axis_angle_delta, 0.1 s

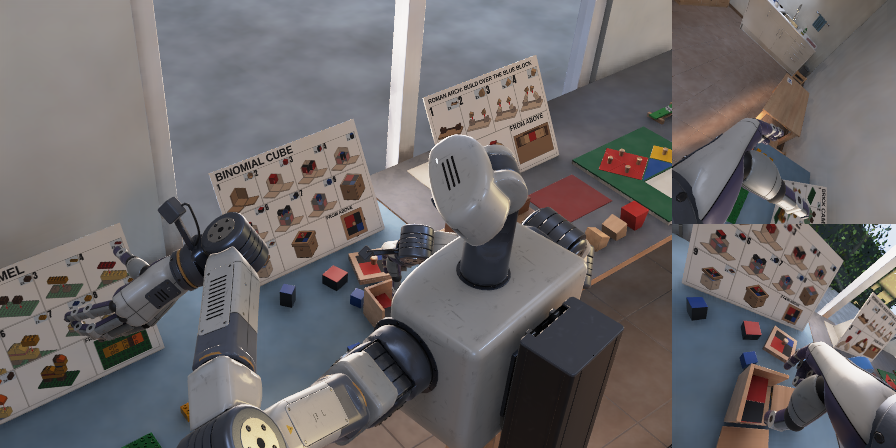R 464 -287 857, 1 0 -100, 83 -55 0, 46, tips 15 5 125, 15 89 126, 6 44 74, -10 40 66, -22 39 60. L 403 438 1355, 93 16 -34, 28 -89 35, 96, tips 15 12 123, 21 -106 124, 4 -106 125, -13 -107 122, -28 -104 102. Base. Camera -484 860 2225, 54 -55 -63, -71 -71 1

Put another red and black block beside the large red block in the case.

right position: 3.1 0.5 0.5; rotation: -0.62 0.37 0.69 9.4; thumb: 0.0 0.0 0.0; index: 0.0 0.0 0.0; middle: 0.0 0.0 0.0; ring: 0.0 0.0 0.0; little: 0.0 0.0 0.0
left position: 0.0 0.0 0.0; rotation: -0.36 -0.29 -0.89 0.1
base: 0.0 0.0 0.0
